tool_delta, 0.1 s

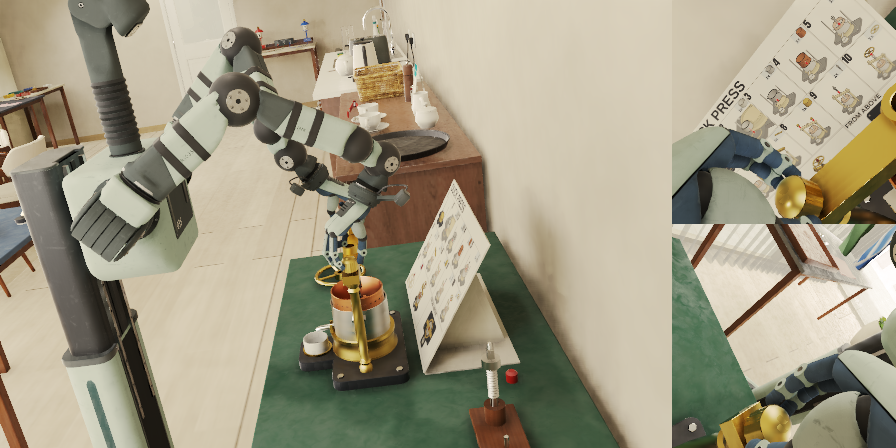R -51 494 1132, 0 100 0, -95 0 -32, 26, tips 13 19 105, 20 57 105, 5 58 105, -8 34 55. L -49 499 1335, 1 100 0, -100 1 -8, 26, tips 13 -19 104, 20 -58 105, 6 -58 105, -9 -33 55. Base. Camera 759, -5 34 94, 99 15 0

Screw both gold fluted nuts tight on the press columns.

R500500500500500500496t500499500i500495500m500499500r500500500 L500500500500500501484t500499500i501500500m500501500r500500500 B500500500
